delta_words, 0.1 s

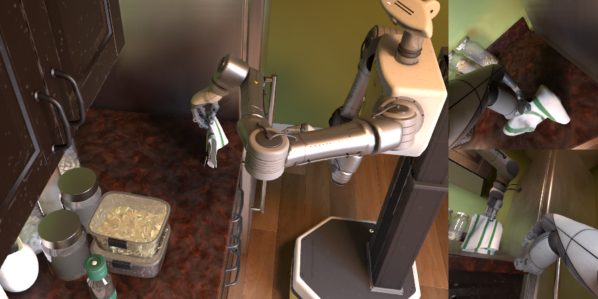R 209 1137 1246, -89 43 17, -33 -84 42, 15, tips 15 29 134, 16 73 136, 7 47 80, -11 43 71. L -46 1030 1229, 14 99 -2, 98 -14 -15, 0, tips 17 -42 134, 26 -53 136, 7 -54 136, -11 -51 132. Camera 2099, 1 69 73, 100 -1 0

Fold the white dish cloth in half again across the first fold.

R right 0 open 1t500500500i500500500m500500500r500500500 L left 13 down 1 away 2 tipaway 0t506457475i491526486m499516491r500499500
